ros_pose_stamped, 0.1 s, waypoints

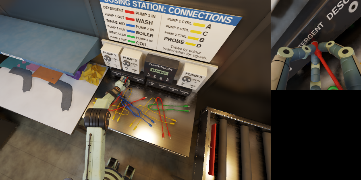R 742 193 968, 94 -5 -33, -33 -26 -91, 7, tips 0 -9 144, 12 6 145, -11 5 145. Base. Camera 199 -141 1909, 44 20 -88, 38 -93 -2
pose: {position: {x: 0.7421, y: 0.1930, z: 0.9681}, orientation: {x: -0.639, y: 0.507, z: -0.471, w: 0.336}}
gripper: {position: 0.0072}
thumb: {thumb_x: 0.0000, thumb_y: -0.0088, thumb_z: 0.1437}
index: {index_x: 0.0121, index_y: 0.0064, index_z: 0.1455}
middle: {middle_x: -0.0111, middle_y: 0.0054, middle_z: 0.1452}
base: {forward: 0.0000, left: 0.0000, turn_left: 0.000}

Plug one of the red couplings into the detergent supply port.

pose: {position: {x: 0.7419, y: 0.1931, z: 0.9670}, orientation: {x: -0.640, y: 0.507, z: -0.470, w: 0.334}}
gripper: {position: 0.0000}
thumb: {thumb_x: 0.0000, thumb_y: 0.0000, thumb_z: 0.1398}
index: {index_x: -0.0059, index_y: -0.0037, index_z: 0.1355}
middle: {middle_x: 0.0059, middle_y: -0.0037, middle_z: 0.1353}
base: {forward: 0.0001, left: -0.0001, turn_left: 0.000}
